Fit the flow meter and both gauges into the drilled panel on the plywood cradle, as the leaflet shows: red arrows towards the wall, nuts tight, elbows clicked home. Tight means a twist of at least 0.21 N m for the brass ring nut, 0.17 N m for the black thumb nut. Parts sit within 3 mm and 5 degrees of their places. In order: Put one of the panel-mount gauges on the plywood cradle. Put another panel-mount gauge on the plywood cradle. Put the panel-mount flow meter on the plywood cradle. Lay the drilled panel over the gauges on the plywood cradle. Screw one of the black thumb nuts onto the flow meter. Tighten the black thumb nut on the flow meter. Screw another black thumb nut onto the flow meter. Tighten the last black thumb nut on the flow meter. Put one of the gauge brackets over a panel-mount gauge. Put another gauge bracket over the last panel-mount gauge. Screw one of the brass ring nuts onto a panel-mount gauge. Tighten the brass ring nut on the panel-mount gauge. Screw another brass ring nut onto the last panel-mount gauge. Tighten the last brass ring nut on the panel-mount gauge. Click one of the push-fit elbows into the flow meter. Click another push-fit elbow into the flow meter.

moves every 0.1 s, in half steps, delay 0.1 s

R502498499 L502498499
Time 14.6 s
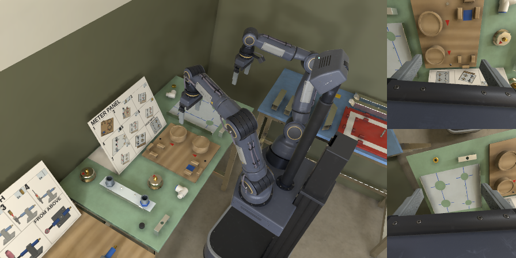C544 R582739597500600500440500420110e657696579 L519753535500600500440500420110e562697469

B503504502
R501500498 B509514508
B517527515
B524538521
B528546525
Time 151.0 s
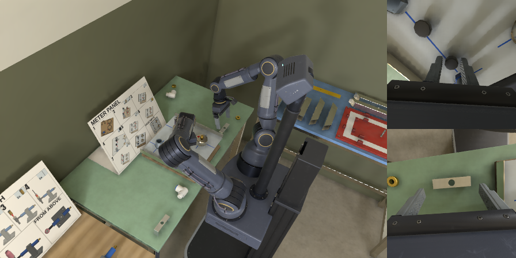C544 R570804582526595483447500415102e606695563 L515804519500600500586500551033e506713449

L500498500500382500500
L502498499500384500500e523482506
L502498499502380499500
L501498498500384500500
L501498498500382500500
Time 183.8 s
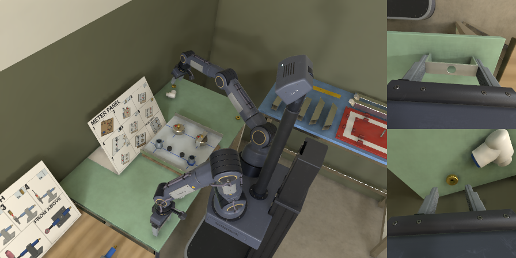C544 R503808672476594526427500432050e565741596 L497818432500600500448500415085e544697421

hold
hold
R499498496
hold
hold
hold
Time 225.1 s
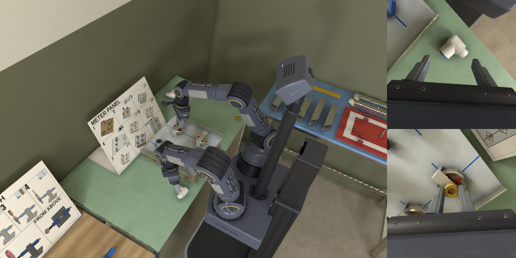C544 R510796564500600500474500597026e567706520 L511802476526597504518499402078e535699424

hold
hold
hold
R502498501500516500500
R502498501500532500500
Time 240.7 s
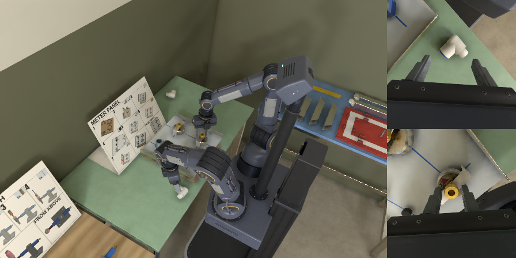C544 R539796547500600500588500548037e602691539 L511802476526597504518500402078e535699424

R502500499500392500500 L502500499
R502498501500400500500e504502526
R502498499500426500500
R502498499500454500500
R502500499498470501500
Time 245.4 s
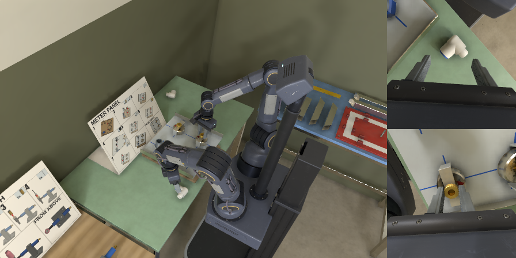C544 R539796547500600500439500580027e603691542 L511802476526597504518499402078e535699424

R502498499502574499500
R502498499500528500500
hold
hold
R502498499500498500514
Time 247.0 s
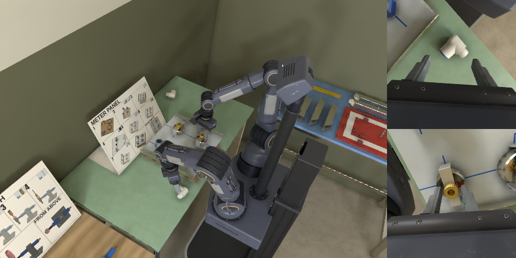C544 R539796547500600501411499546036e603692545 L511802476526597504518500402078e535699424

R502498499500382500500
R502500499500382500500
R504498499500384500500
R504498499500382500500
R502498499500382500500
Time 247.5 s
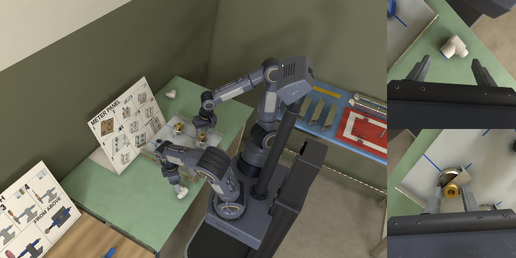C544 R539796547499600500418499443036e604693552 L511802476526597504518500402078e535699424

R502500501499382498500
R502500501499384498500
R502498499500380500500
R502498499501382502500
R502498499500380500500
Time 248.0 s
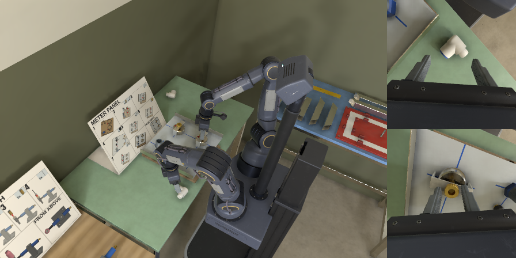C544 R539795547500600500501500400036e604693555 L511802476526597504518499402078e535699424

R502498499500382500500
R502500499500382500500
R504500499500380500500e499502504
R502498499500382500500
R502498499500380500500
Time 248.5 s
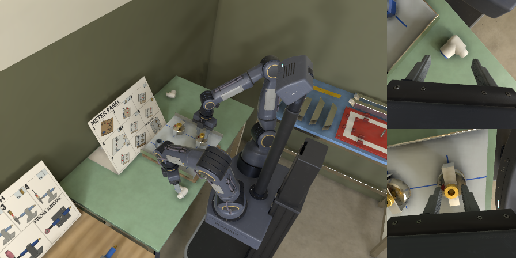C544 R539795547500600500593500464036e604694558 L511802476526597504518499402078e535699424

R502498501500382500500
R502500499500382500500
R502498499500384500500
R502498499500384500500
R502498499498382501500
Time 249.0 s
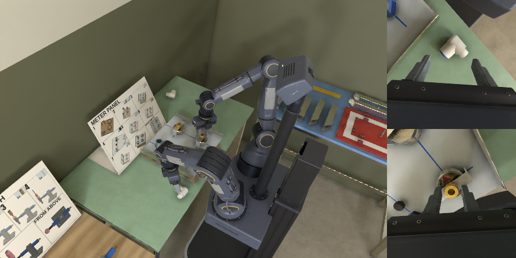C544 R539795547501600500576499565036e604695562 L511802476526597504518499402078e535699424

R502500499500382500500
R502500501500384500500
R502500501500406500463
R502498499500452500500
hold
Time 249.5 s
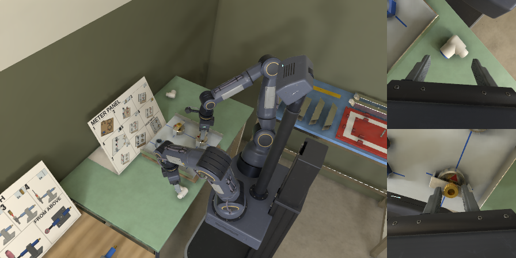C544 R539795547500600501502499600036e604696564 L511802476526597504518499402078e535699424

hold
hold
hold
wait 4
R502500499500548500500
R502500499500596500500
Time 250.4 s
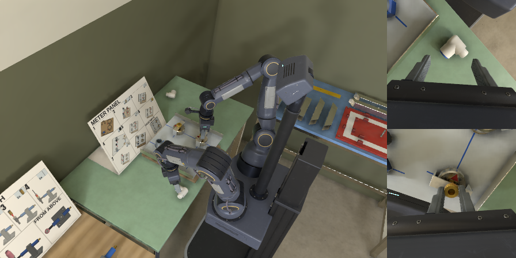C544 R539795547501600501504499600026e604696564 L511802476526597504518499402078e535699424

R502500499500614500500
R502500499501616502500
R502500499501620502500e501494483
R502500499500618500500
R502500499500618500500
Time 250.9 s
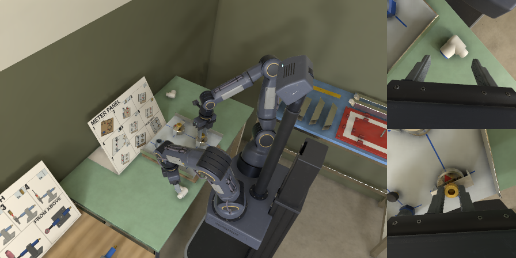C544 R539795547500600500589500545026e604695560 L511802476526597504518499402078e535699424

R502498499500618500500
R502498499500616500500
R502498499500618500500
R502498499500616500500
R502498499500620500500
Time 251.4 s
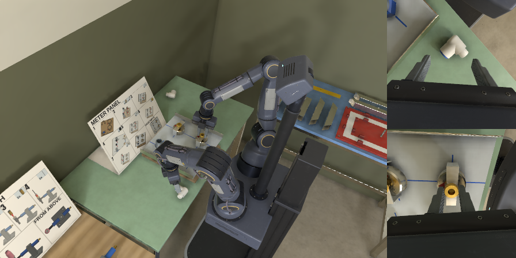C544 R539795547500600500582500443026e604694558 L511802476526597504518499402078e535699424

R502498499500620500500
R502498499500618500500
R502498499500616500500e500494481
R502498499500618500500
R502498499500620500500
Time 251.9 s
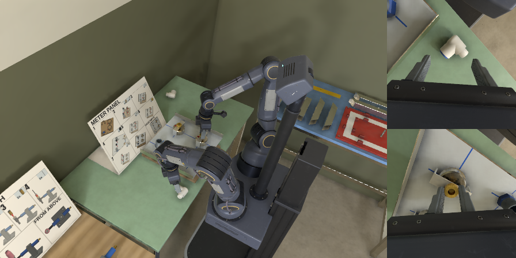C544 R539795547500600499488499401026e604693554 L511802476526597504518499402078e535699424

R502498499500618500500
R502498499500616500500
R502498499500620500500
R502498499500618500500
R502498499500616500500
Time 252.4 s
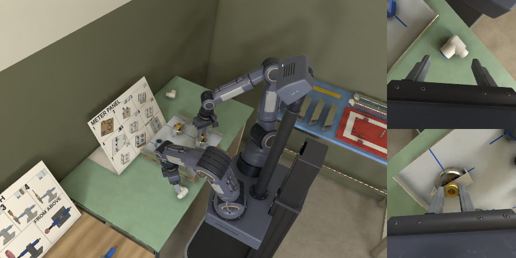C544 R539796547499600500411499455026e604692551 L511802476526597504518499402078e535699424

R502498499500618500500
R502498499500620500500
R502498499500620500500e496496468
R502498499500616500500
R502498499500618500500
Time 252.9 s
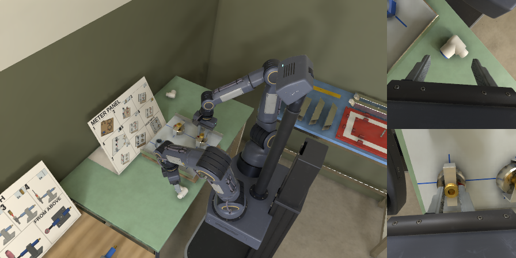C544 R539796547500600500425499566026e603691543 L511802476526597504518499402078e535699424

R502498499500610500500
R502496499500570500500
R502496499500526500500
hold
hold
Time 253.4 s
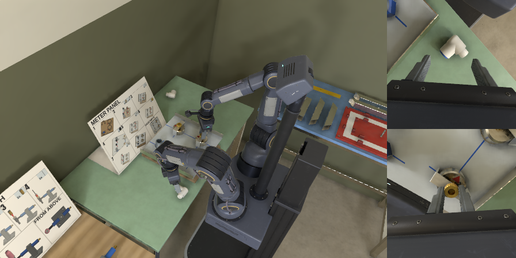C544 R539796547500600500479500598026e603691539 L511802476526597504518499402078e535699424

hold
hold
hold
R502494499
hold
hold
R502494499500500500515
R502494499500500500511
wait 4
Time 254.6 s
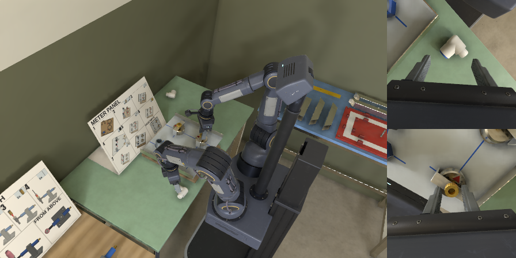C544 R539795547500600500479500598037e603691539 L511802476526597504518500402078e535699424

R502500499500474500500
R502500499500428500500
R502500501500396500500
R504500501500384500500
R504500499500384500500
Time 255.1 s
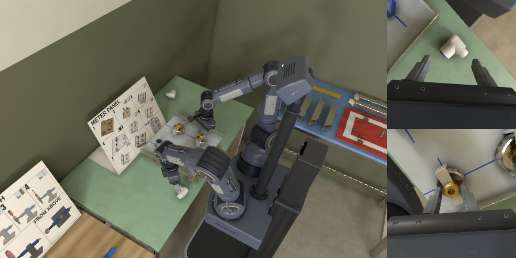C544 R539795547500600501423500564037e603692544 L511802476526597504518499402078e535699424

R502498499498384501500
R502498499498382501500
R502498499500382500500
R502500499500384500500
R502500499500382500500
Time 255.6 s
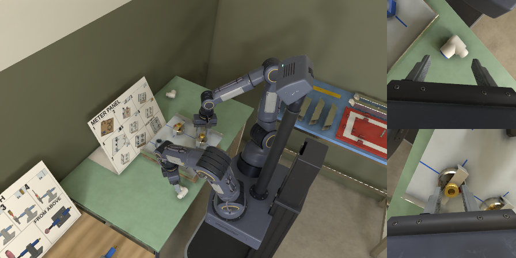C544 R539795547500600500407500463037e604692551 L511802476526597504518500402078e535699424

R502500499500380500500
R502498499500384500500
R502498499500380500500
R502498499500382500500
R502500501500384500500
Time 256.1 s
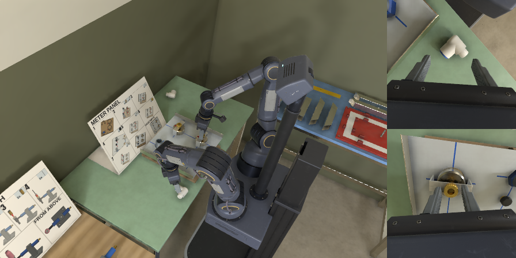C544 R539795547500600500491500400037e604693555 L511802476526597504518500402078e535699424

R502500499500384500500
R502498499500384500500
R502498499500382500500e500502506
R502500499500382500500
R504500499500382500500
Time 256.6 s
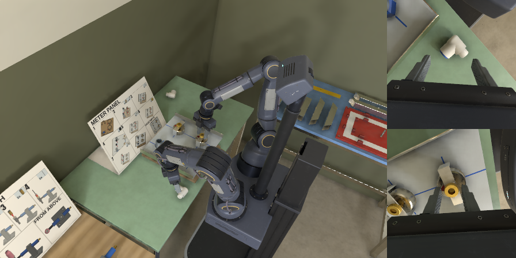C544 R539795547500600500583500445037e604694558 L511802476526597504518499402078e535699424

R502500501500382500500
R502498501500382500500
R502498499500384500500
R502500499500380500500
R502500499498380501500
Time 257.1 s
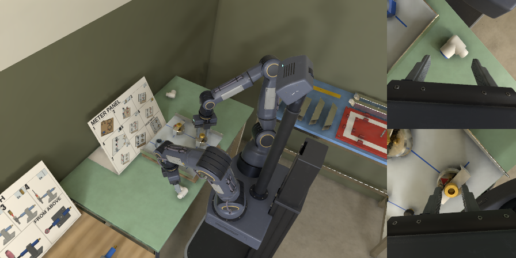C544 R539795547501600500588499548037e604695561 L511802476526597504518500402078e535699424

R502500499498384501500
R502498499500382500500
R502498499500384500500
R502498499500406500463
R502500499500456500500
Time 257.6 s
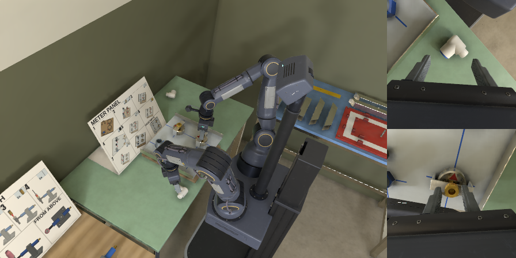C544 R539795547501600500505500600037e604696565 L511802476526597504518499402078e535699424

R502500499
hold
R502498499501500502500
hold
hold
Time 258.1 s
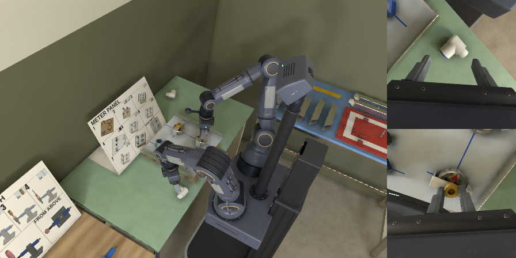C544 R539795547500600501500499600027e604696565 L511802476526597504518499402078e535699424

hold
R502498499500548500500e498496488
R502498499500596500500
R502498499500616500500
R502498499500618500500
R502498499500620500500
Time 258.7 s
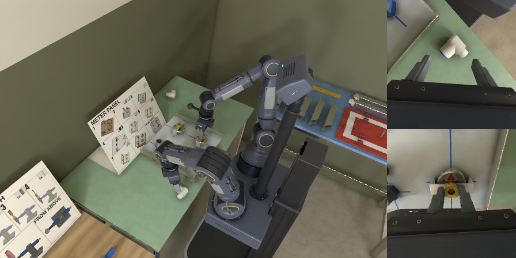C544 R539795547500600500561499579027e604695562 L511802476526597504518499402078e535699424

R502498499500620500500
R502498499500620500500
R502498499500616500500
R502498499500620500500
R502498499500618500500
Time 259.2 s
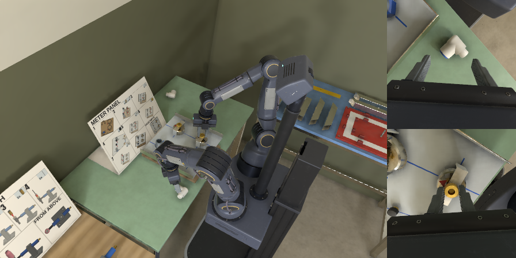C544 R539796547500600500598499482027e604695559 L511802476526597504518499402078e535699424

R502498499500618500500
R502498499500618500500
R502498499500618500500
R502498499500618500500e500494481
R502498499500616500500
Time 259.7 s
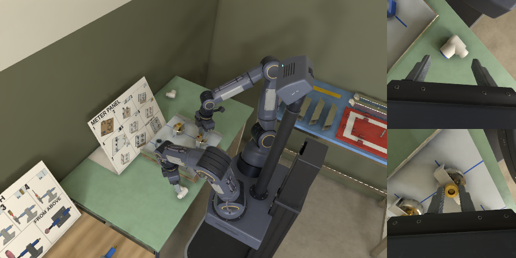C544 R539796547500600499530499405027e604694556 L511802476526597504518499402078e535699424

R502498499500618500500
R502498499500616500500
R502498499500618500500
R502498499500618500500
R502496499500618500500
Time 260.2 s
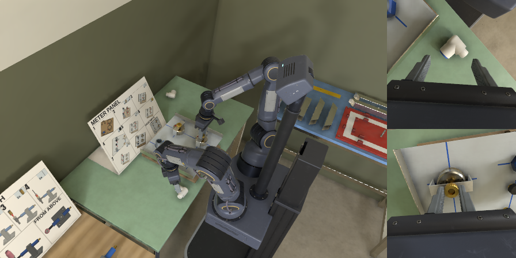C544 R539796547499600500431499428027e604693552 L511802476526597504518499402078e535699424

R502496499500620500500
R502496499500618500500
R502496499500620500500e496496472
R502496499500618500500
R502496499500616500500
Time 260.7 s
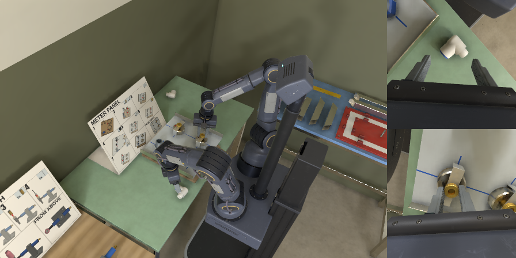C544 R539796547499600500402499519027e604692548 L511802476526597504518499402078e535699424

R502496499500618500500
R502496499500618500500
R502496499500608500500
R502496499500570500500
R502496499500526500500
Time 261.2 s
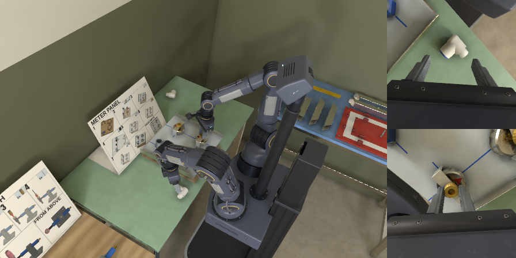C544 R539796547500600500474500597027e603691539 L511802476526597504518499402078e535699424

hold
hold
R502496499500500500515
R502496499500500500510
hold
hold
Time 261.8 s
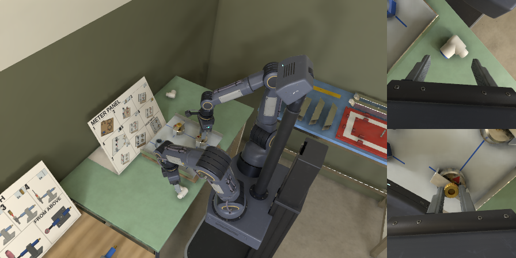C544 R539796547500600500479500598035e603691539 L511802476526597504518499402078e535699424

R502498499500492500500
R502500499500452500500
R502500501500408500500
R504500501500388500500
R504500501500384500500
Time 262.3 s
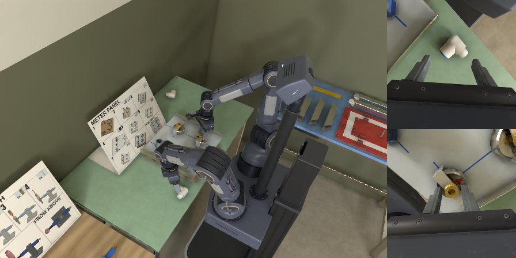C544 R539795547500600500447500585037e603691542 L511802476526596504518499402078e534699424

R502500499500380500500
R502498499500380500500
R502498499500382500500
R502500499500384500500
R502500499500384500500
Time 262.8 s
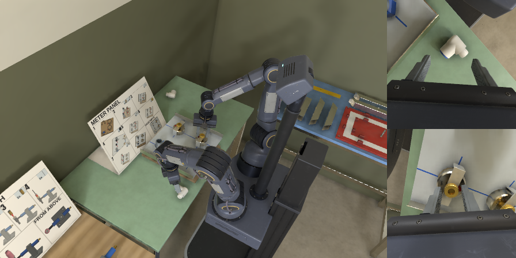C544 R539796547499600500402500482037e604692550 L511802476526597504518500402078e535699424

R502500499500384500500
R502498499500384500500
R504498499499382498500
R502500499500384500500
R502500501500384500500
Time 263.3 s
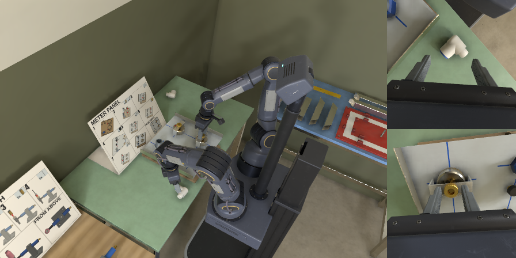C544 R539796546500600500469500405037e604693555 L511802476526597504518500402078e535699424

R502500501500382500500
R502498499500382500500e500504506
R502498499500384500500
R502500499500384500500
R502500499500382500500
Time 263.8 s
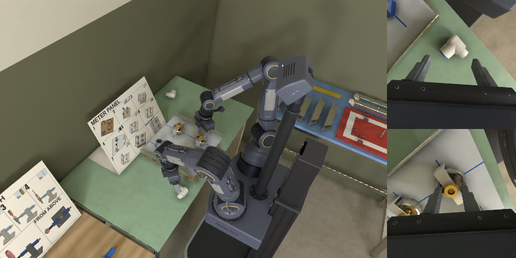C544 R539796547500600500570500428037e604694558 L511802476526597504518499402078e535699424

R502500499500384500500
R502500499500380500500
R502500499500382500500
R502498499500382500500
R502498501500384500500
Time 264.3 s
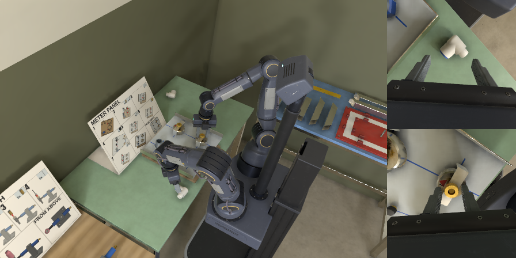C544 R539796547501600500596499527037e603695561 L511802476526597504518500402078e535699424

R502500499498380501500
R502500499498380501500
R502500499500382500500
R502500499500388500463
R502500499500430500500
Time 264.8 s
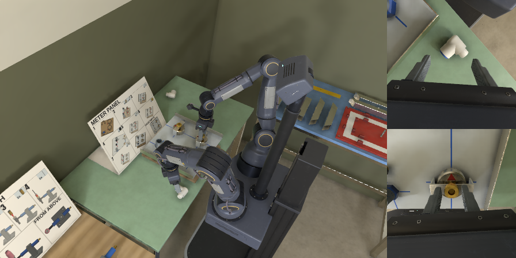C544 R539796547501600500521499598037e603697565 L511802476526597504518499402078e535699424

R502498501500474500500
R502498499e502496493
hold
hold
hold
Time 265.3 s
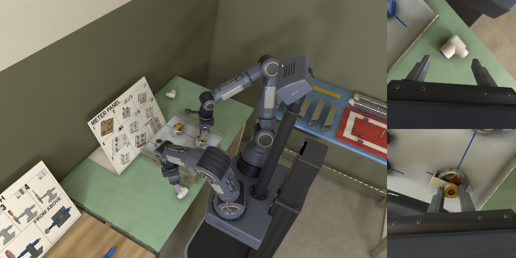C544 R539796547501600501500499600026e603696564 L511802476526597504518499402078e535699424

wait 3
R502500499
hold
hold
R502500499500546500500
R502500499500594500500
R502500499501612502500
R502500499501614502500
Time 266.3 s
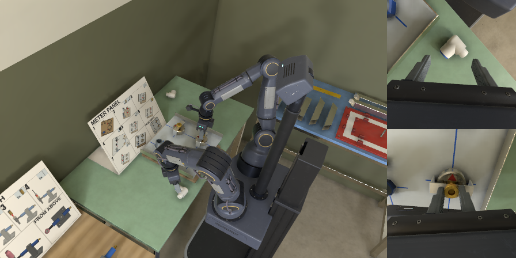C544 R539796547500600500552500586026e603696563 L511802476526597504518499402078e535699424

R502500499500612500500
R502500499500614500500
R502500499500614500500
R502500499500614500500
R502500499500612500500
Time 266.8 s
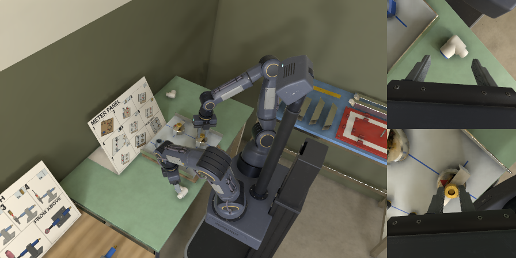C544 R539796547500600500600500499026e603695560 L511802476526597504518499402078e535699424

R502500499500614500500
R502500499500614500500
R502500499500614500500
R502500499500616500500e499494482
R502500499500614500500
